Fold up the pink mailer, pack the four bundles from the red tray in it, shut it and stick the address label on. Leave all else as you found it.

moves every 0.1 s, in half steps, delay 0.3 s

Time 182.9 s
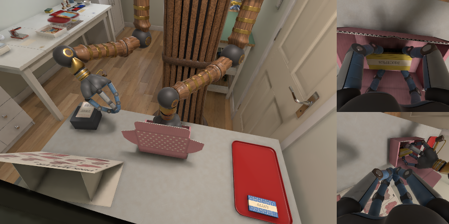C548 R448639378558577475544445429000t500491680i508501679m498509680r490499679e471601476 L508677362501600501575499566080t500549679i551501678m499450678r448499679e585598431

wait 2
Lt499494498i493496498m504507498r509504497
L502498502t500498499i498498499m502502499r503502499
L502496502t500501500i501500500m500499500r499500500
Lt500501500i501500500m500499500r499501500
Lt500502500i502499500m500498500r498501500
Lt500502500i503499500m501498500r498501500
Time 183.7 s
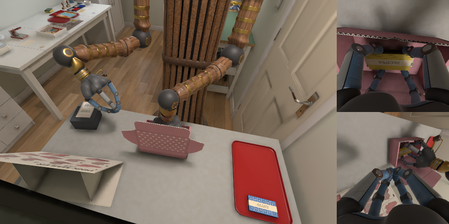C548 R448640378558577475544445429000t500491680i508501679m498509680r490499679e471601476 L508678362500600500575500566081t500550679i551501678m499449678r448498678e585598431

L500498502t500507500i506499500m501494500r495501500
Lm501495500r495501500
Lt500504500r497501500
Li501499501r500501500
hold
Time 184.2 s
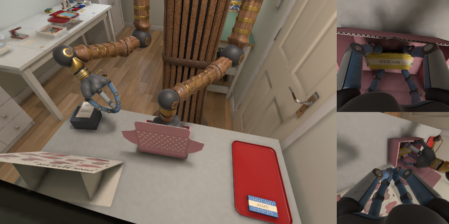C548 R448640378558577475544445429000t500491680i508501679m498509680r490499679e471601476 L508677362500600500575500566091t500556679i556501678m499445678r443499679e585598431

L502498502m501500500
L502490502498500500500
L500456508492504502500
L501422514486508501500
L515410515484508501500
L539418512484508501500
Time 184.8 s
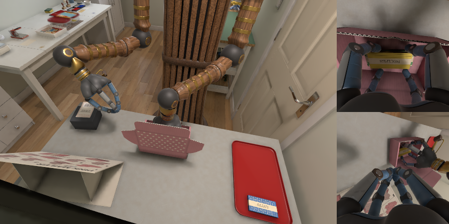C548 R448640378558577476543445429000t500491680i508501679m498509680r490499679e471601476 L508673362499600498576502565096t500558679i558500679m500443678r442500679e585599433

L580448502488506501500
L617478492494502499500
L634492488
L640494487498498498500
L640494487495498497500
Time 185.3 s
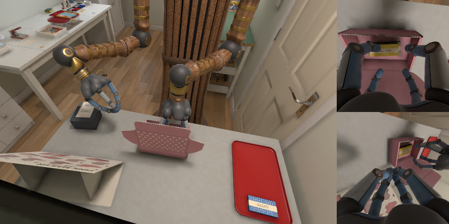C548 R448639378558577475543445429000t500491680i508501679m498509680r490499679e471601476 L523656363497599486580510560096t500558679i558500679m500443678r442500679e589601454

L640496485495500497500
L632500468
L621502444500502498500
L601504415502504498500
L582506395502504498500
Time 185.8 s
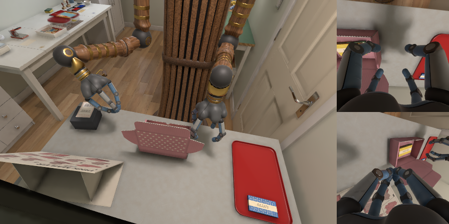C548 R448639378558577475543445429000t500491680i508501679m498509680r490499679e471601476 L560655358497599484580512559096t500558679i558500679m500443678r442500679e590600468

L570508387504506497500
L566508388504506499500
L569506389502506500500
L569506389502506498500
L568510388504506497500
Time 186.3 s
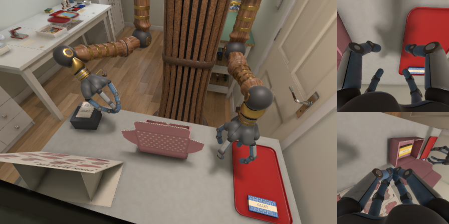C548 R448640378558578476544445429000t500491680i508501679m498509680r490499679e471601476 L582658330497599487583509555096t500558679i558500679m500443678r442500679e594600442

L567516390504506499500e537462376
L556524405506504499500
L547532425507502496500
L536536439507500496500
L534538446507500496500
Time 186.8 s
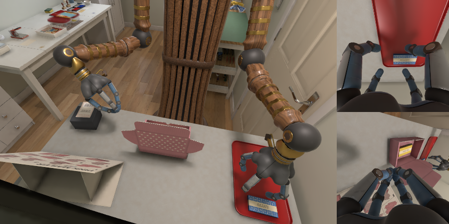C548 R448640378558578475544445429000t500491680i508501679m498509680r490499679e471601476 L600662300498600493586505551096t500558679i558500679m500443678r442500679e603591409

L523526464505500497500
hold
hold
hold
hold
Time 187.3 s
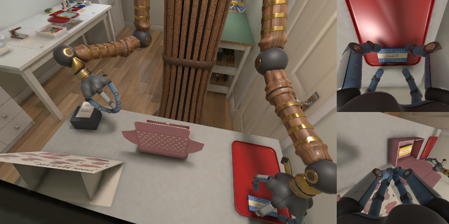C548 R448640378558578476544445429000t500491680i508501679m498509680r490499679e471601476 L608670288500600501586500551096t500558679i558500679m500443678r442500679e606581391

hold
hold
L498500502
hold
hold
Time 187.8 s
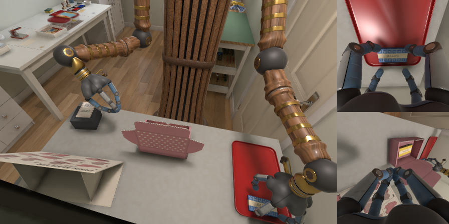C548 R448639378558578475544445429000t500491680i508501679m498509680r490499679e471601476 L608670289500600500586500551096t500558679i558500679m500443678r442500679e606581391

L498524502
L496548503500498500500
L497546505
L499530506
L502520510
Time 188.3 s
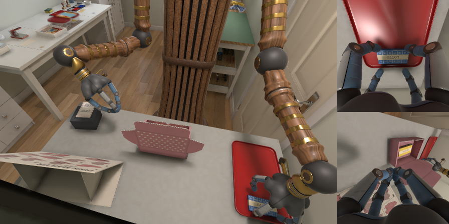C548 R448639378558578475544445429000t500491680i508501679m498509680r490499679e471601476 L607676289500600500586500551096t500558679i558500679m500443678r442500679e605580390

L503514514
hold
L501504506500498500500
hold
hold
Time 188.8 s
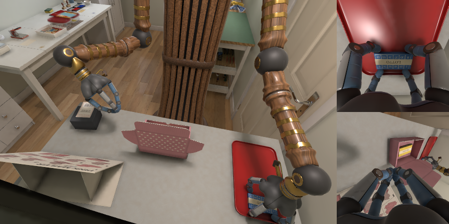C548 R448639378558577475544445429000t500491680i508501679m498509680r490499679e471601476 L607681290500600500586500552096t500558679i557499679m500443678r442500679e605580390

Lt500494500i495501500m500505500r505501500
Lt500489500i489500500m500510500r510501500
Lt500488500m500511500r511500500
Lt500495500i497500500m500502500r502500500
Lt500498499i497500499m500504499r504501499
Lt500495497i492500497m500509497r508501497
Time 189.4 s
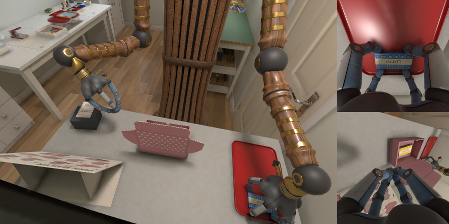C548 R448639378558577475544445429000t500491680i508501679m498509680r490499679e471601476 L607681290500600500585500552084t500551679i553500679m500447679r446500679e605580390

Lt500493497i489500497m501512497r512501497
Li490499497
Li491498498
Lr510502498
hold
hold
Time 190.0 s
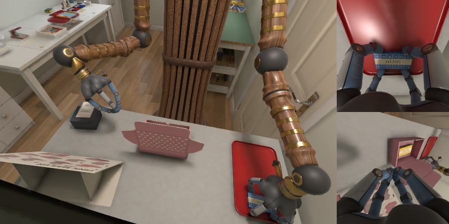C548 R448639378558577475544445429000t500491680i508501679m498509680r490499679e471601476 L607681290500600500585500552081t500550678i551501678m499449678r448499678e605580390

L499490504
L499476506
L497458507498500500500i491496498r510504498
L495448513
L494442518496500501500
L493442516496500501500m504509497
L494464511498500500500
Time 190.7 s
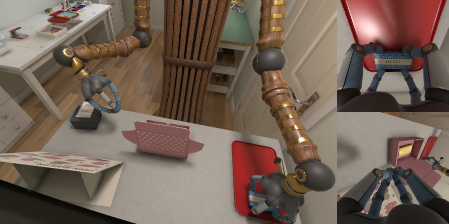C548 R448639378558578476544445429000t500491680i508501679m498509680r490499679e471601476 L607674292500600499585501552081t500550678i551501678m499449678r448499678e605584395

hold
L500498500
hold
hold
hold
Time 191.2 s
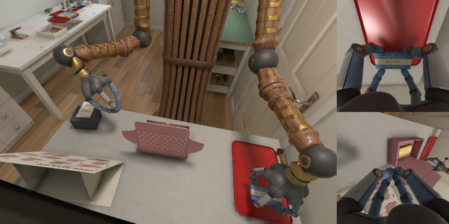C548 R448639378558577475544445429000t500491680i508501679m498509680r490499679e471601476 L605666294499600497585502552081t500550678i551501678m499449678r448499678e605587400

hold
L500496502i491495498m505509498r510505497
hold
L500496502
hold
hold
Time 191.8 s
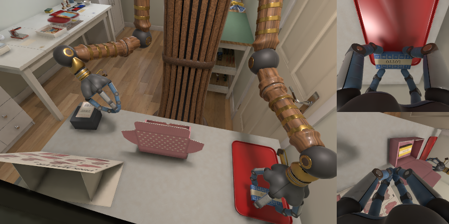C548 R448639378558578475544445429000t500491680i508501679m498509680r490499679e471601476 L606666293499600497585502552081t500550678i551500678m499449678r448499678e605586400

L487480537498498500500
L472464573496496501500
L463460587494496501500
L457462587496496501500
L448474593496496501500
L439486601496496501500
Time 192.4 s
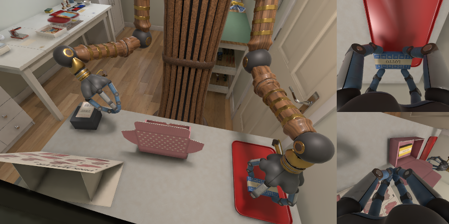C548 R448639378558577476544445429000t500491680i508501679m498509680r490499679e471601476 L601660305499600494584504554081t500550678i551500678m499449678r448499678e602593414

L432494606498494500500m506510497r510506497
L430498605498494500500
L432500604498494502500
L432498604498494502500
L427498599498496500500i491494498r510507498
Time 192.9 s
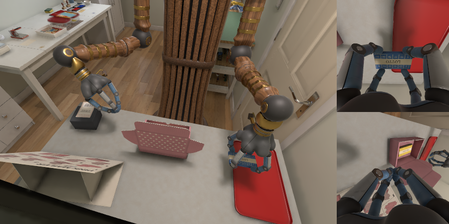C548 R448639378558577475544445429000t500491680i508501679m498509680r490499679e471601476 L584655332499599489581507558081t500550678i551501678m499449678r448499678e594600442

L419500591498496500500
L408500566500496500500
L399502544
L395502526504498501500
L396502520504498501500
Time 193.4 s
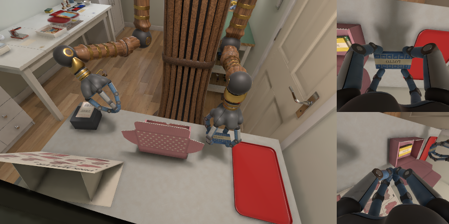C548 R448639378558577475544445429000t500491680i508501679m498509680r490499679e471601476 L562655356499599487578509562081t500550678i551500678m499449678r448499678e590600464

L395502516504498501500
L393504516504500501500
L394504520504500501500i491493497m507509497r510507497
L394504522504498501500
L395502518505498503500
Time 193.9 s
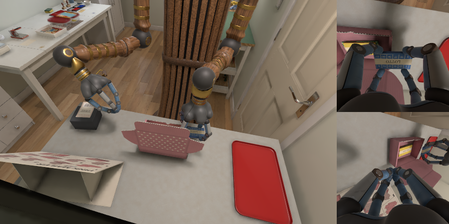C548 R448640378558578476544445429000t500491680i508501679m498509680r490499679e471601476 L533656361500599490577506564081t500550678i551500678m499449678r448499678e590601454

L404500512
L442498506
hold
hold
L504498501
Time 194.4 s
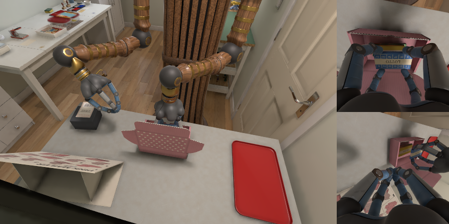C548 R448640378558577476544445429000t500491680i508501679m498509680r490499679e471601476 L507657365501600492576504565081t500550678i551500678m500449678r448499678e586599438

hold
hold
L502500498
L504500497
hold
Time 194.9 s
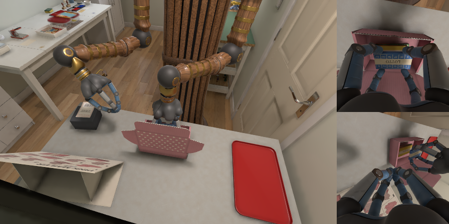C548 R448640378558577475544445429000t500491680i508501679m498509680r490499679e471601476 L507657365499600493576505565081t500550678i551500678m500449678r448499678e586599438

hold
hold
L498524490508500498500
L494548483514500499500
L495558485510500500500e497492456
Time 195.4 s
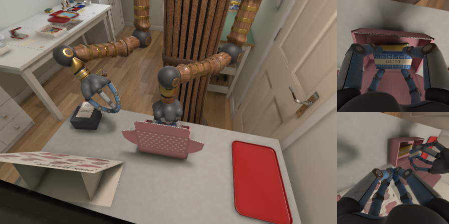C548 R448640378558577475544445429000t500491680i508501679m498509680r490499679e471601476 L507657365499600493576505565081t500550678i551500678m500449678r448499678e586599438

L499556494504500501500
L504546499
L503532504
L503516504
hold
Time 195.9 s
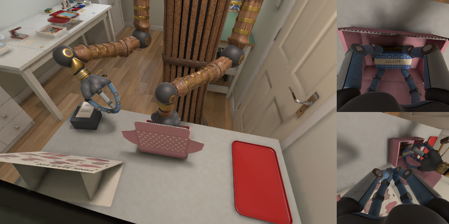C548 R448640378558577476544445429000t500491680i508501679m498509680r490499679e471601476 L506672362500600500576500565081t500550678i551500678m500449678r448499678e585598430

hold
hold
hold
hold
L503498504
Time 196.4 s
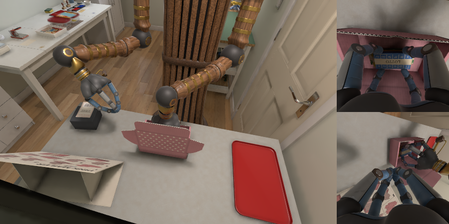C548 R448640378558577475543445429000t500491680i508501679m498509680r490499679e471601476 L506674362500600500576500565081t500550678i551500678m500449678r448499678e585598430

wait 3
Lt500497499i495497499m504505499r505503499
L502496502t500500501i499500500m500501500r501500500
Lt500501500i501500500m500499500r499500500
Lt500501500i502499500m500498500r498501500
Lt500502499i503499500m501497500r498501500
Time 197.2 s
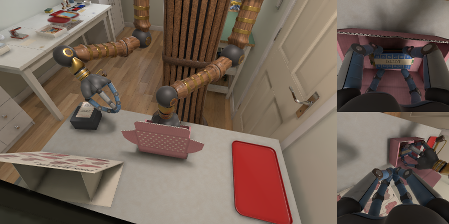C548 R448640378558577475544445429000t500491680i508501679m498509680r490499679e471601476 L506674362500600500576500565082t500551679i551501678m499449678r447499678e585598430

Lt500503500i503499500m501497500r498501500
Lt500507500i505499500m501494500r495501500
Lm501496500
Lt500504500
Lr499500500
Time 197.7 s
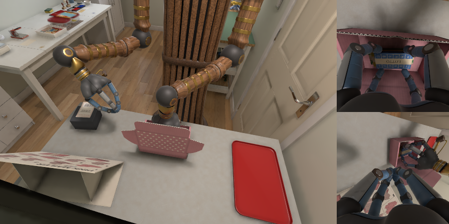C548 R448640378558577475544445429000t500491680i508501679m498509680r490499679e471601476 L506674362500600500576500565091t500555679i555500678m500444678r444499678e585598430

L500498502
Lm500499500
L501480504498502500500
L502446510494504501500
L503424516492506500500
L508420517492506500500
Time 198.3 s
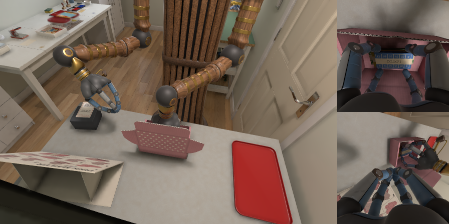C548 R448640378558577475544445429000t500491680i508501679m498509680r490499679e471601476 L506673362500600500576500565098t500559679i558500678m500442678r441500678e585598431

L507438515494504499500
L504470507
L502494502m500500501
L502500500500500500500
hold
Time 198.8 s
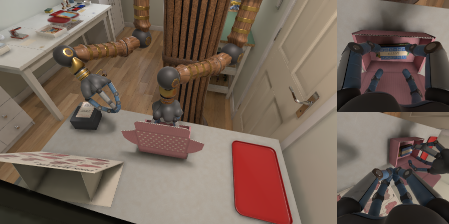C548 R448639378558577475543445429000t500491680i508501679m498509680r490499679e471601476 L507656365499600493579505561098t500559679i558500678m500441678r441500678e586599437

L507480503497502505500t500496500i496500500m500505500r504500500
L513450501495504513500
L519430502492506522500t500496501i496500501m500505500r504500501
L519426504493506524500t500496500i496500500m500505500r504500500
L519428504492506522500t500495500i496500500m500505500r505500500
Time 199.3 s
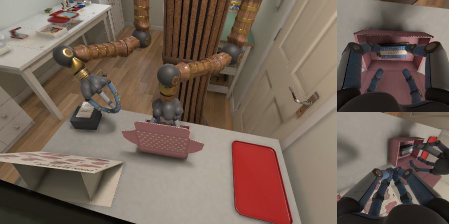C548 R448640378558577476543445429000t500491680i508501679m498509680r490499679e471601476 L507653365496600492580508560094t500557679i557500678m500443679r443500678e587600440

L516428501492506522500t500494500i495500500m500505500r505500500
L516428499492506522500t500495500i495500500m500505500r505500500
L515426501492506522500t500495500i495500500m500505500r505500500
L514426499492504520500t500495500i495500500m500505500r505500500
L511428492492504518500t500495500i495500500m500505500r505500500
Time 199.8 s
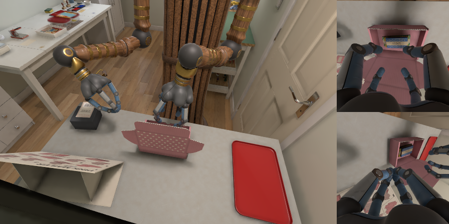C548 R448640378558577475543445429000t500491680i508501679m498509680r490499679e471601476 L511633365474596486579529554079t500549679i550500679m500451679r449500679e589601453

L502434479494504511500t500495500i495500500m500505500r505500500
L492440463497502505500t500495500i495500500m500505500r505500500
L483452446500500498500t500495500i495500500m500505500r505500500
L477466437500498490500t500495500i495500500m500505500r505500500
L472476434501496485500t500495500i495500500m500505500r505500500
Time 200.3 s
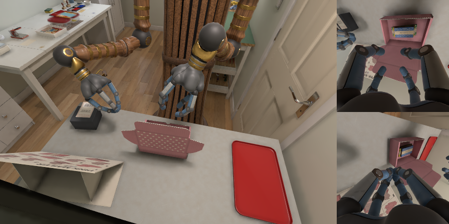C548 R448639378558577475544445429000t500491680i508501679m498509680r490499679e471601476 L512614362460590481575544548064t500541679i543500679m500458679r457500679e589601449

L472480434501494484500t500495500i495500500m500505500r505500500
L474492444501496485500t500495500i495500500m500505500r505500500
L481512459502498489500t500495500i495500500m500505500r505500500
L491518477501498494500t500495500i495500500m500505500r505500500e499488467
L498508492t500495500i495500500m500505500r505500500
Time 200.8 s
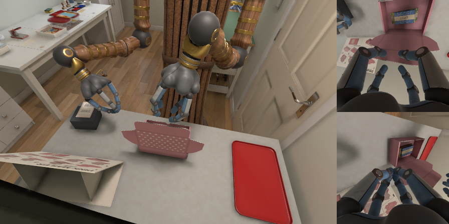C548 R448640378558578476544445429000t500491680i508501679m498509680r490499679e471601476 L505606344471594480578535551049t500533679i536500679m500465679r464500679e586595419

Lt500495500i495500500m500506500r505500500
Lt500495500i495500500m500506500r505500500
Lt500495500i495500500m500506500r505500500
L502500502t500495500i495500500m500506500r505500500
Lt500495500i495500500m500506500r505500500
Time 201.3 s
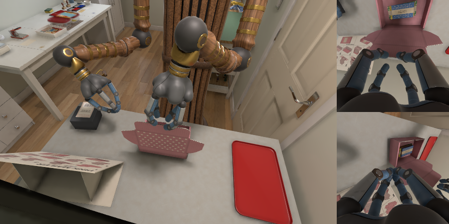C548 R448639378558577475544445429000t500491680i508501679m498509680r490499679e471601476 L503609339476595481579531552033t500525679i528500679m500473679r471500679e586594415

R504498499 Lt500495500i495500500m500506500r506500500
Lt500495500i494500500m500506500r506500500
Lt500495500i494500500m500507500r506500500
Lt500495499i494500499m500507499r506500499
Lt500494500i494500500m500507499r506500500
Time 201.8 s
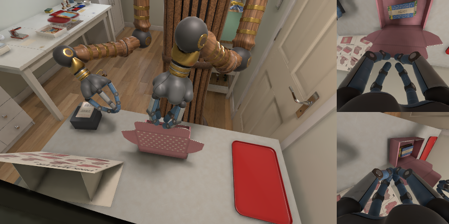C548 R448640378558577475543445429000t500491680i508501679m498509680r490499679e471601476 L503609339476595481579531552017t500517679i521500679m500481680r479500679e586594415

Lt500495500i494500500m500507499r506500500
Lt500495500i495500500m500506500r506500500
Lt500495499i493500499m500505499r507500499
Li492500498r508500498
Lt500491495i486500492m500514492r514500492
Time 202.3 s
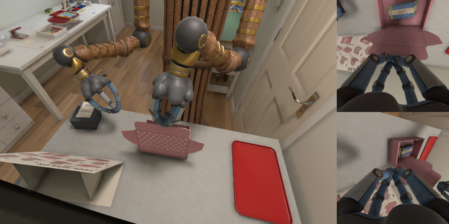C548 R448640378558577475544445429000t500491680i508501679m498509680r490499679e471601476 L503609339476595481579531552001t500510680i514500680m500490680r486500680e586594415

Lt500481488i472500481m500528481r528500481
Lt500471480i459500468m500541468r541500468
L502500502t500469477i456500463m500544462r544500463
L505512503
L506524507498500500500i457500464m500543463r543501464
L508522527492500502500
